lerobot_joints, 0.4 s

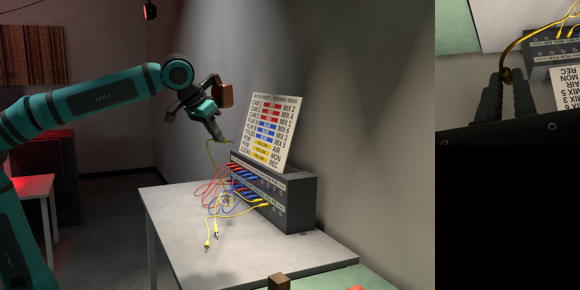R joints 2 -19 93 13 75 -23, 544 34 423, 52 20 -83, -36 93 0, 13. Camera 386 -944 604, 15 97 -20, 99 -16 -1
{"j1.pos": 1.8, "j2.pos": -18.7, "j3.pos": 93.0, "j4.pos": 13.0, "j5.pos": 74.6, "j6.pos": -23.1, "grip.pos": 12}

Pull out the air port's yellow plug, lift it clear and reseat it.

{"j1.pos": 5.6, "j2.pos": -18.4, "j3.pos": 92.2, "j4.pos": 15.6, "j5.pos": 76.6, "j6.pos": -28.1, "grip.pos": 0}
